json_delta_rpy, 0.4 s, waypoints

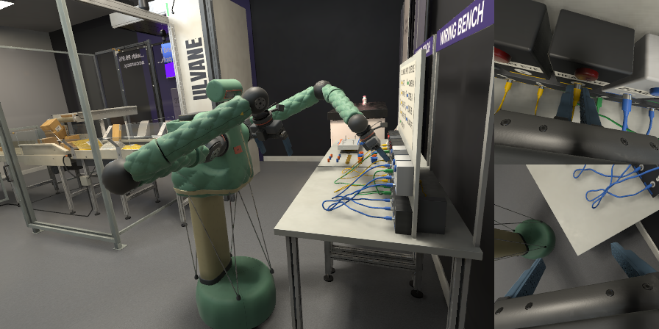R 521 -449 1164, 13 40 -91, 95 -30 0, 110. L 896 7 1024, 59 1 -81, 1 -100 0, 12. Base. Camera 859 -1398 1374, -42 87 -24, 91 41 -10

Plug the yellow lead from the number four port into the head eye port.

{"right": {"position": {"x": -0.2, "y": -0.5, "z": 0.0}}, "left": {"position": {"x": -0.5, "y": -1.1, "z": 0.4}, "rotation": {"roll": 0.1, "pitch": 0.1, "yaw": 0.0}, "grip": 0.26}, "base": {"forward": -0.1, "left": 0.0, "turn_left": 0.0}}
